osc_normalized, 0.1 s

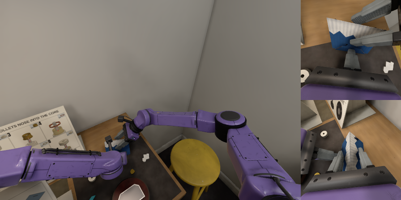R 558 -21 57, 7 72 -69, 100 -9 1, 47. L 501 -6 24, 56 -11 -82, -19 -98 0, 0. Base. Camera 129 -31 669, 72 -28 -64, -36 -93 0

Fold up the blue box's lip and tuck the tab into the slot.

[0.000, 0.000, 0.000, 0.000, 0.000, 0.000, 0.02, 0.015, -0.001, -0.004, 0.000, 0.000, 0.000, 0.99, 0.000, 0.000, 0.000]
